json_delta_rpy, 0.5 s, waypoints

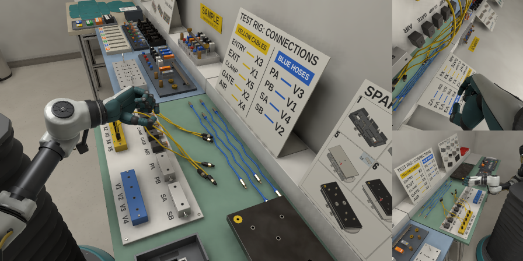R 322 -397 1065, 25 -95 -20, 97 25 -1, 9, tips 17 30 106, 18 64 107, 6 43 74, -10 40 66, -21 39 59. Base. Camera -172 -678 1480, 72 27 -64, 35 -94 0

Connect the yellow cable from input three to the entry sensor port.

{"arm": {"position": {"x": 0.3, "y": 0.7, "z": 0.1}, "rotation": {"roll": 0.2, "pitch": -0.3, "yaw": -0.2}, "thumb": {"thumb_x": -0.5, "thumb_y": 0.6, "thumb_z": 0.1}, "index": {"index_x": 0.2, "index_y": -1.9, "index_z": -0.5}, "middle": {"middle_x": 0.0, "middle_y": 0.1, "middle_z": 0.2}, "ring": {"ring_x": 0.0, "ring_y": 0.1, "ring_z": -0.4}, "little": {"little_x": 0.2, "little_y": 0.0, "little_z": 0.0}}, "base": {"forward": -6.6, "left": -10.6, "turn_left": 0.1}}
